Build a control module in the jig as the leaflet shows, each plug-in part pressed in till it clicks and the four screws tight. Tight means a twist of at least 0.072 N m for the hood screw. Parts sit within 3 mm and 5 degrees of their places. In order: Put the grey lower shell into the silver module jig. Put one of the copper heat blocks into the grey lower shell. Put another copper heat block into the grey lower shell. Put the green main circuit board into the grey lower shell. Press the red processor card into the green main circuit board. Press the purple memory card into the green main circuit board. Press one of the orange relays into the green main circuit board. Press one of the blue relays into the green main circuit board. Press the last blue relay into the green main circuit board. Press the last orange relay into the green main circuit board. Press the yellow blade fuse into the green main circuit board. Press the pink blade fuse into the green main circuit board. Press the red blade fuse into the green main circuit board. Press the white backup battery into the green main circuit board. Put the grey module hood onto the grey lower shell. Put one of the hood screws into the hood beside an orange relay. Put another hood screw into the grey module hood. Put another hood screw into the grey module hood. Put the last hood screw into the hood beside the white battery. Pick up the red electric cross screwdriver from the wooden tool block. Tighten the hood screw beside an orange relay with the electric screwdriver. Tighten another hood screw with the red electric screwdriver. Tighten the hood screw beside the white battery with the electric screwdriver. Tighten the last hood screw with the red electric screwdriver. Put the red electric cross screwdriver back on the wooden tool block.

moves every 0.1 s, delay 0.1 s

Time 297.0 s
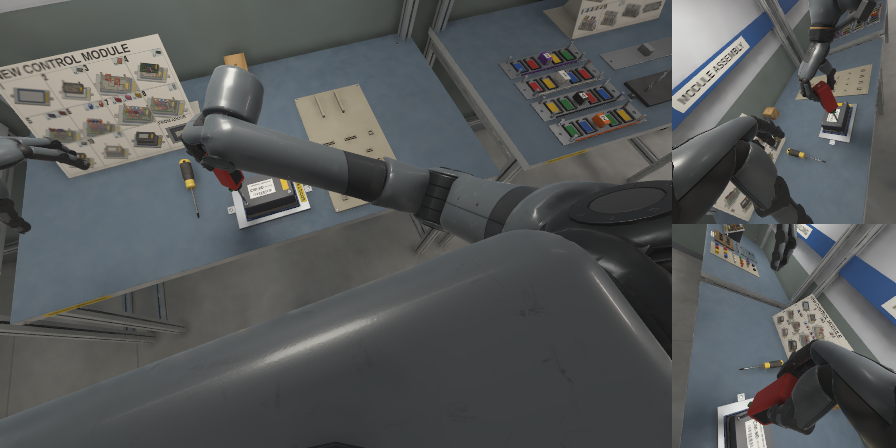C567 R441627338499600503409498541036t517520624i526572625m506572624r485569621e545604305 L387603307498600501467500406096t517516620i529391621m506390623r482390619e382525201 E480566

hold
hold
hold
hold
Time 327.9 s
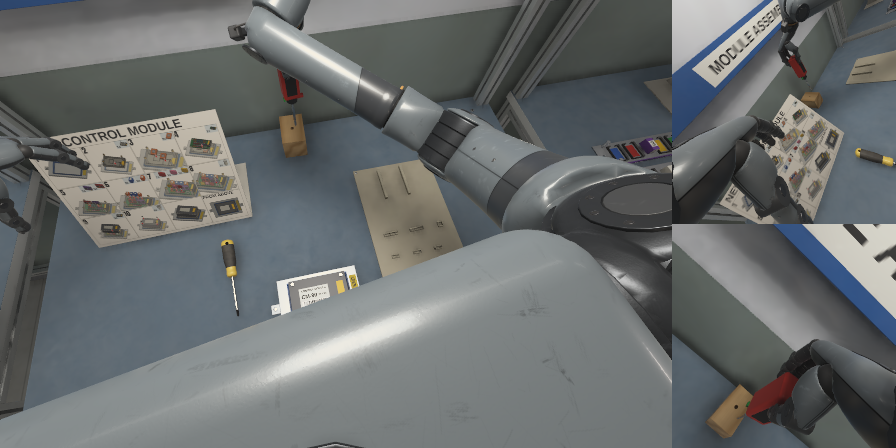C567 R471617398502600504471497596036t516520624i526571625m506573624r486566620e547589319 L387604307498600501467500406096t517516620i529391621m506390623r482390619e382525200 E480566

Ri500482495m499486495
Ri500482495m499486495
Ri500482495m499486495
Ri500482495m499486495
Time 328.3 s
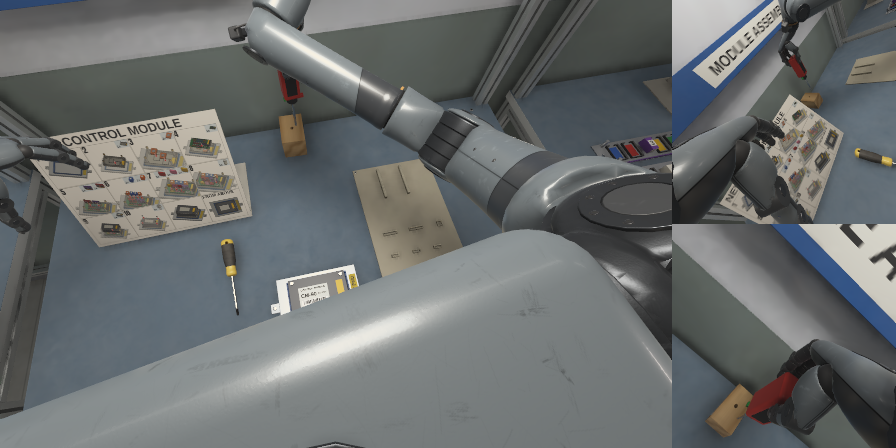C567 R471617398502600504471497596036t516520624i526571625m506573624r486566620e546589319 L387603307498600501467500406096t517516620i529391621m506390623r482390619e382525201 E480566

Rt504536488i500482495m499486495
Ri500482495m499486495
R499500501i500482495m499486495
R496504507i500482495m499486495
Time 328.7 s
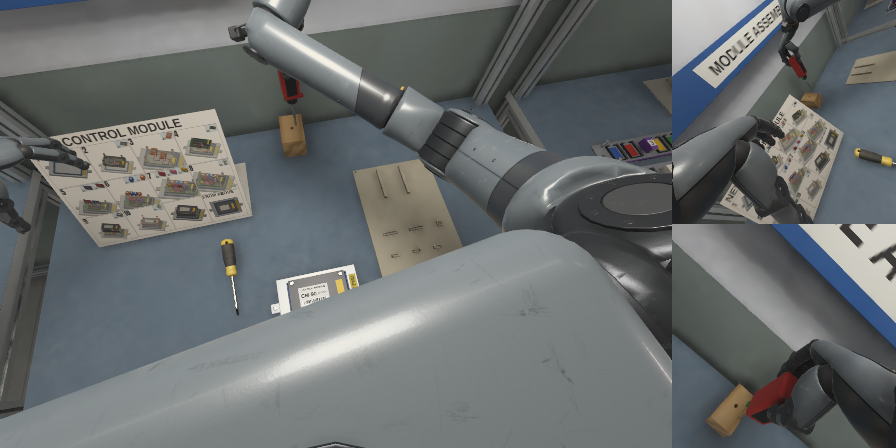C567 R471617398502600504471497596036t517520624i526572625m506573624r486566620e547589319 L387603307498600501467500406096t517516620i529391621m506390623r482390619e382525201 E480566

R493506512i500482495m499486495
R491507514i500482495m499486495
R491507513i500482495m499486495
R493505509t502536488i500482495m499486495
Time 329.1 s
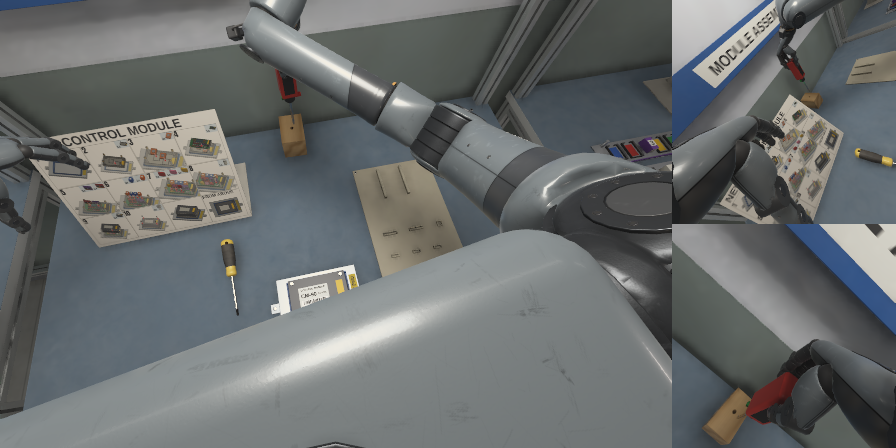C567 R468620402503600504471497596036t517520624i526572625m506573624r486566620e542587320 L387604307498600501467500406096t517516620i529391621m506390623r482390619e382525200 E480566

R496503505i500482495m499486495
Ri500482495m499486495
Ri500482495m499486495
Ri500482495m499486495
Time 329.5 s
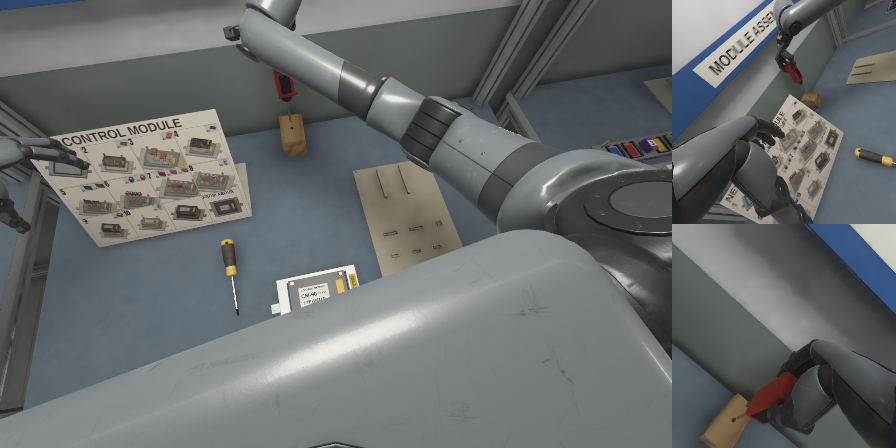C567 R466622405503600504471497596036t517520624i526572625m506573624r486566620e539585321 L387604307498600501467500406096t517516620i529391621m506390623r482390619e382525201 E480566

Ri500482495m499486495
R500499499500502500500i500482495m499486495
R499500499500505500500i500482495m499486495
R498501499500508500500i500482495m499486495
